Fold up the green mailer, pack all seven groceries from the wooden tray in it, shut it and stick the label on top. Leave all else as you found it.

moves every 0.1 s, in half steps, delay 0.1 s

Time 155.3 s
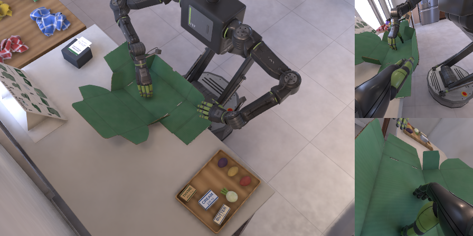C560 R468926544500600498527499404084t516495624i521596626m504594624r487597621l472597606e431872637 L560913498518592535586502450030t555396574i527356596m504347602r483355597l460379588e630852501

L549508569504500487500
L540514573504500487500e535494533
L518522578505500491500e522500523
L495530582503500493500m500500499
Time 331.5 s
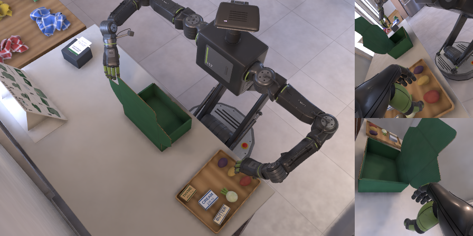C560 R432887540501600491509491401051t515514624i521580625m504580625r487581622l472582610e466847630 L584898413500600499573499432053t515487625i521419626m504419625r487419621l472416609e656846441

hold
hold
L503512504500502500500
L505530503500506500500
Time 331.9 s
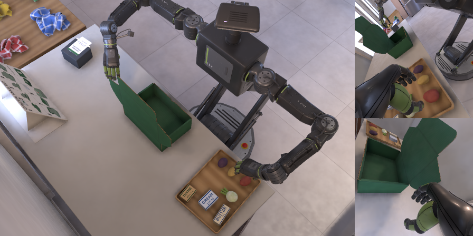C560 R433887539500600492510492401051t515514624i521580625m504580625r487581622l472582610e466847630 L584899412500600499573500432053t515487625i521419626m504419625r487419621l472416609e656846441

L507546503500508500500
L507554503500508500500
L507558505500508500500
L505556503500506500500
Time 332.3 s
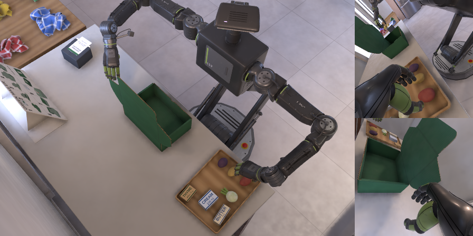C560 R433887540500600492510492401051t515514624i521580625m504580625r487581622l472582610e466847630 L586908413500600500570500428053t515487625i521419626m504419625r487419621l472416609e655847440

L502554502
L502552502
L502542502
L500526500
